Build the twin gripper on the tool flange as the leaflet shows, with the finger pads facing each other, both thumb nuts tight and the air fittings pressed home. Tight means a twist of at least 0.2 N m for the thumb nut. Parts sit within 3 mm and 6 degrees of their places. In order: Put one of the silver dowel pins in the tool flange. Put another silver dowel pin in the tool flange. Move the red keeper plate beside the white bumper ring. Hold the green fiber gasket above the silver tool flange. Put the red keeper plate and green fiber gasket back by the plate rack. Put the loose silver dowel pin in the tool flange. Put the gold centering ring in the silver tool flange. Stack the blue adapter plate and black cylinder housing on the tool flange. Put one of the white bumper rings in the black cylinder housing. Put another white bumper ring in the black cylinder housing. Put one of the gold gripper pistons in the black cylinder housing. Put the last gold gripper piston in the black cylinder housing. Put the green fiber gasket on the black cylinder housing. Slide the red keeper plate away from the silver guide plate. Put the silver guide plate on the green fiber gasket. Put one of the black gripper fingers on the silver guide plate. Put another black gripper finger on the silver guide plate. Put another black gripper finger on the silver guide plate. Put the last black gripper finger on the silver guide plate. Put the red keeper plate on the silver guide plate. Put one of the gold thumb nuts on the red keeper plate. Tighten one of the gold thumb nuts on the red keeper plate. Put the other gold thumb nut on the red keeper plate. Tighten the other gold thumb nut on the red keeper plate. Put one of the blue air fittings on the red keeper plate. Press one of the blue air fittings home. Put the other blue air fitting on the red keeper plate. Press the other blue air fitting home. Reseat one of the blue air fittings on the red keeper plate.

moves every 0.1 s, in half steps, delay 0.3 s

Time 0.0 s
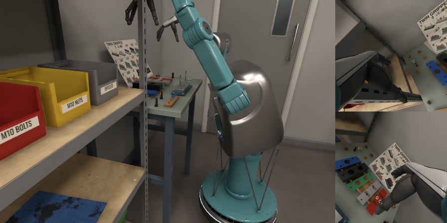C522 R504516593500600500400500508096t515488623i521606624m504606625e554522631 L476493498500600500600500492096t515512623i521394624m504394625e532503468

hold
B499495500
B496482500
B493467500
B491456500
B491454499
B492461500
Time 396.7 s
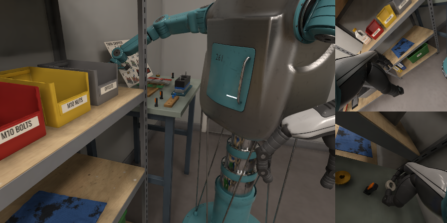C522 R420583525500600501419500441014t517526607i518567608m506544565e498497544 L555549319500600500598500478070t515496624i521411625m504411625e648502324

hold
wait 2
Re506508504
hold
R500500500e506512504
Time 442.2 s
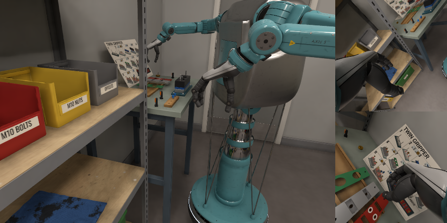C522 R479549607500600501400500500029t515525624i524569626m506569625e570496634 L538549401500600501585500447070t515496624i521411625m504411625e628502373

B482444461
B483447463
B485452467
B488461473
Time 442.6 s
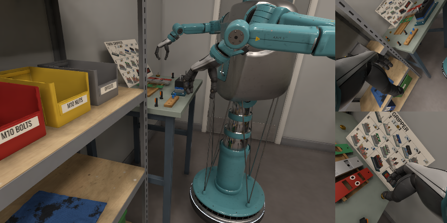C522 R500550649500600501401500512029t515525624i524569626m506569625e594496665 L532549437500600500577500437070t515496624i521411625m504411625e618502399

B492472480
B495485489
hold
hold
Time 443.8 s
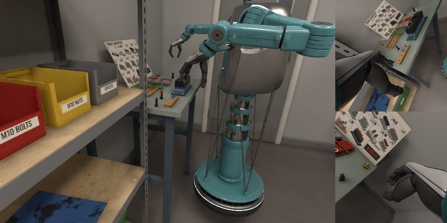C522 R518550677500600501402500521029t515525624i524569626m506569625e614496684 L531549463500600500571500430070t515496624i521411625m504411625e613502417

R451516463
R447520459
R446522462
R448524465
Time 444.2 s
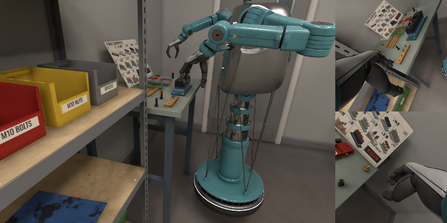C522 R512551673501600501402500522029t515525624i524569626m506569625e604477683 L531549463500600500571500430070t515496624i521411625m504411625e613502418

R449528467
R451534468
R454538469
R459544471498502501500
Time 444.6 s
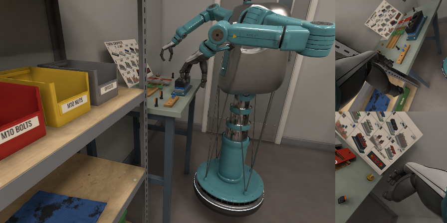C522 R499557664501600501402501522029t515525624i524569626m506569625e582470677 L531549463500600500571500430070t515496624i521411625m504411625e613502418

R463548473
R468554480
R475556485501500502500e454528473
R485550492e456512468
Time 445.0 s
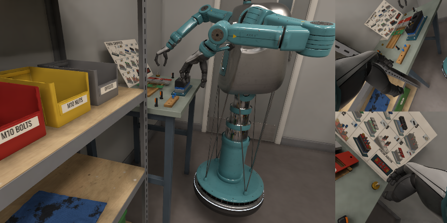C522 R491566658501600500403501522029t515525624i524569626m506569625e571473672 L531549463500600500571500430070t515496624i521411625m504411625e613502418

R494536496e463500469
R497518499
hold
hold
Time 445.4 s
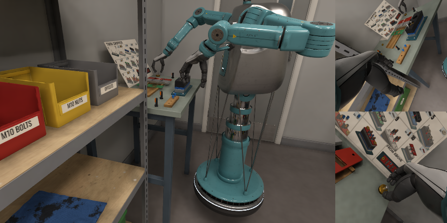C522 R486577655500600500403500522029t515525624i524569626m506569625e561478666 L531549463500600500571500430070t515496624i521411625m504411625e613503418

hold
hold
hold
hold
hold
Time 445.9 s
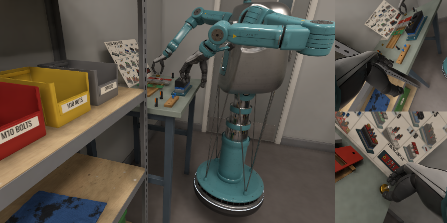C522 R486578655500600500403500522029t515525624i524569626m506569625e559478664 L531549463500600500571500430070t515496624i521411625m504411625e613502417

hold
R502502499
R503502501502502499500t500503500i500497500m500497500
Rt500505500i500494500m500495500
R500500500m500495500
Rt500505500i500494500m500495500
Rt500504500i500494500m500495500
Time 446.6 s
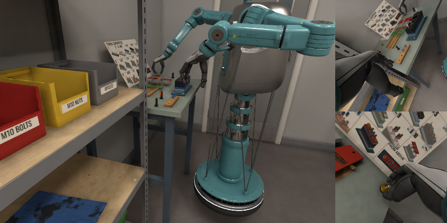C522 R487578655500600501403500523027t515526624i524568626m506568625e558478664 L531549463500600500571500430070t515496624i521411625m504411625e613502418

Rt500504500i500494500m500495500
Rt500504500i500494500m500495500
Rt500504500i500494500m500495500
Rt500504500i500494500m500495500
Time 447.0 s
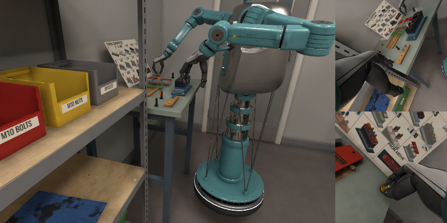C522 R487578655500600501403500523013t515532624i524559626m506561625e558478664 L531549463500600500571500430070t515496624i521411625m504411625e613502418

Rt500505500i500494499m500495500
Rt500505500m500495500
Rt500502499m500499499
Rt500506498i499497499m500497498
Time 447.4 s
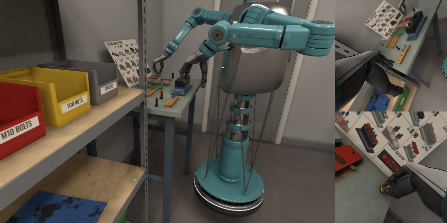C522 R486578655500600501403500523004t515536624i524554626m506556626e558478664 L531549463500600500571500430070t515496624i521411625m504411625e613502418

R500502500t501510496i498496498m500496497
Rm499495497
Rt501511496i499495498m499494497
Rt501510497
hold
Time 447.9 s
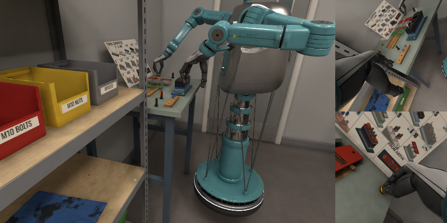C522 R487579655500600501403500523001t515537624i524551625m507555625e558478664 L531549463500600500571500430070t515496624i521411625m504411625e613502417

hold
R500496500
R500490500
R500484500
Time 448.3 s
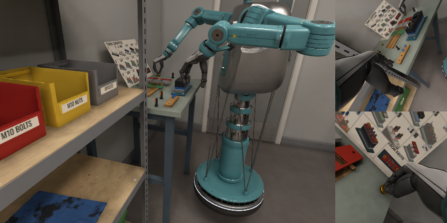C522 R486579655500600501403500523000t516539624i524550625m506554625e558478664 L531549463500600500571500430070t515496624i521411625m504411625e613502418

R500480500500498500500
R502478499500494500500
R504474498500490500500
R509464496500484500500
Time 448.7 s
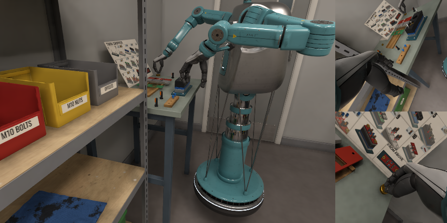C522 R486577655500600501403500523000t516539624i524550625m506555625e559477664 L531549463500600500571500430070t515496624i521411625m504411625e613502418

R514456493500478500500
R523458489499474498500
R532462487499474498500
R534466484500476500500t499508497i499498499m500493497
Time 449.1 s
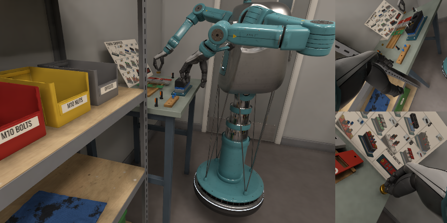C522 R487571655500600501401500516000t516539624i524550625m506555625e561471664 L531549463500600500571500430070t515496624i521411625m504411625e613502418

R538472482500476500500
R541476478500474500500
R543480479500474500500
R543482479499476498500
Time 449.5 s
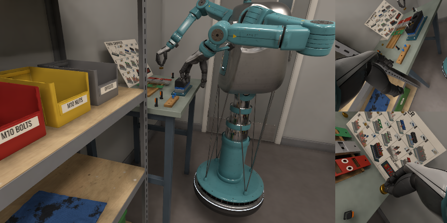C522 R494562652500600501400500497000t516540624i524549625m506555625e566462665 L531549463500600500571500430070t515496624i521411625m504411625e613502418

R544484477499476498500
R544486477500476500500
R543490479500476500500
R534492484499480498500
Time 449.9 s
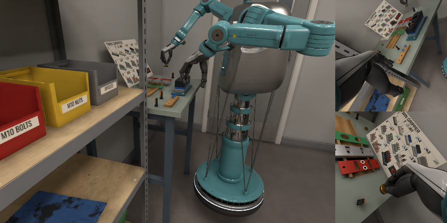C522 R503558647500600501403500478000t516540624i524550625m506555625e573457667 L531549463500600500571500430070t515496624i521411625m504411625e613502418

R525496488499486498500
R513498494500492500500
Rt498507497i499498500m500494497
R500500500
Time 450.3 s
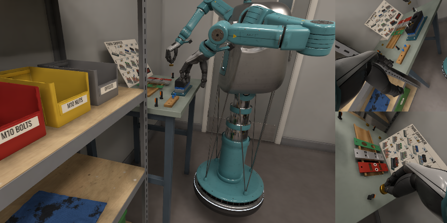C522 R512555643499600501408500461000t516540624i524550625m506555625e578453668 L532549463500600500571500430070t515496624i521411625m504411625e613502418

hold
Rm499492496
hold
R501498502
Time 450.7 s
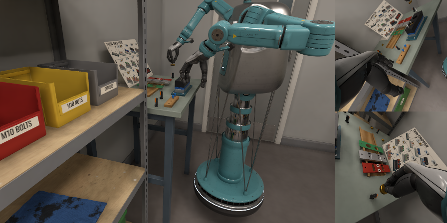C522 R513555642499600501409499458000t516540623i524550625m506555625e579453668 L531549463500600500571500430070t515496624i521411625m504411625e613502418

R500496509500504500500
R501492521500508500500
R505488538500514500500t500508498i499496499m500495498
R508486554500520500500
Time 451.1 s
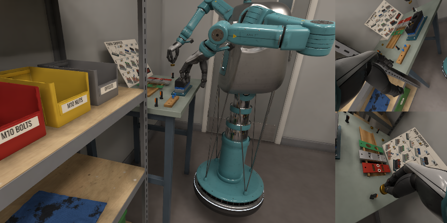C522 R513555642499600501409500458000t516539623i523549625m506554625e579453668 L531549463500600500571500430070t515496624i521411625m504411625e613502418

R514486562500526500500i499496498
R524492559500528500500t501505498i499497498
R530502548500528500500t501505498m500497499e554516525
R528510526500522500500e562538537
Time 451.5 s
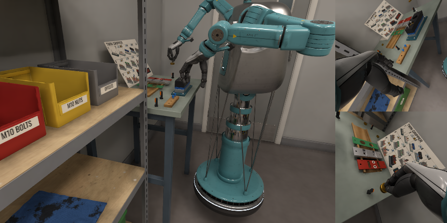C522 R515552652499600500405499470000t515543622i523548625m506551624e585450669 L531549463500600500571500430070t515496624i521411625m504411625e613502418

R524514508501514497500e560556542
R516512497501508497500m500498499e558568543
R512512492500506500500e557582539
R509512487e554592534
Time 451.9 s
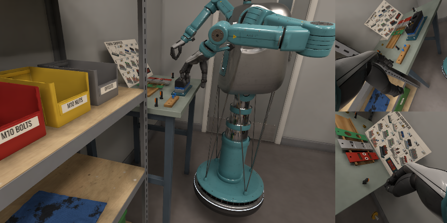C522 R520553660499600500401499488000t516544622i523548624m506550624e597457676 L531549463500600500571500430070t515496624i521411625m504411625e613503418

R509510482500502500500e548598526
R509510478e541600516 Le500502500
R507512472e528592507
R504514462500496500500
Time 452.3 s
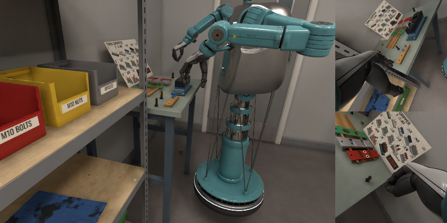C522 R523555659500600500400500492000t516544622i523548624m506550624e606471682 L531549463500600500571500430070t515496624i521411625m504411625e613502418

R505512446500492500500e499568498
R505512422500486500500e487574495 Le500502500
R502506402500478500500e471580490
R498496390500470500500e458582482
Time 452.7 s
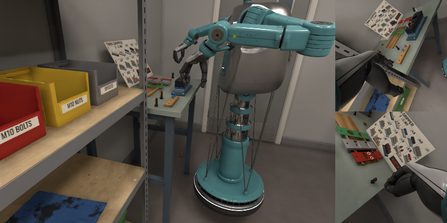C522 R524558652500600500400500491000t516544622i523548624m506550624e612491685 L531549463500600500571500430070t515496624i521411625m504411625e613502418

R503494396499470498500
R503486410500470500500
R505486422500470500500
R504484438500474500500
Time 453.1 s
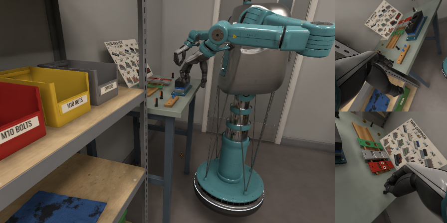C522 R525559630500600500404500473000t516544622i523548624m506550624e605511681 L532549463500600500571500430070t515496624i521411625m504411625e613502417

R503486452498480501500
R503490470498488501500
R502494486500494500500e488500499
hold
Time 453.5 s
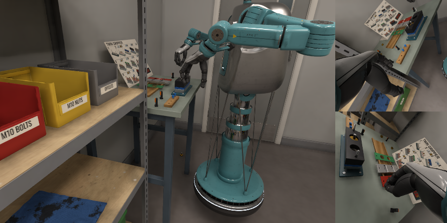C522 R526556614500600500411500454000t516544622i523548624m506550624e597520677 L531549463500600500571500430070t515496624i521411625m504411625e613502417

hold
hold
R487500491500494500500t500501500i499500500m500501500
R470500479500486500500t500487502i502513502m501514502
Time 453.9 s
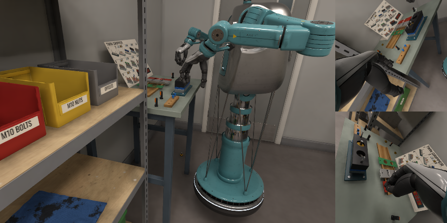C522 R527555611500600501413500450000t516544622i523548624m506550624e595520677 L531549463500600500571500430070t515496624i521411625m504411625e613502418

R451500468499480498500t499469503i503531503m501530502
R438500459499474498500t500467503i501536501m500533501
R434502454500472500500t500472500i500526499
R433504452501472502500i498514498m500513499
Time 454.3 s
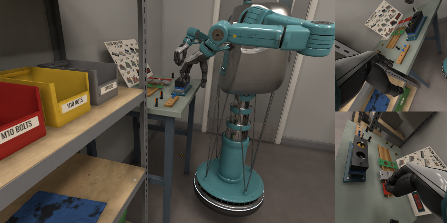C522 R524555609500600500416500446000t515543623i523550625m506553624e591522675 L532549463500600500571500430070t515496624i521411625m504411625e613502418

R433506452501472502500i499506499
R434508454498472501500
R435514453498472501500
R437518453500472500500
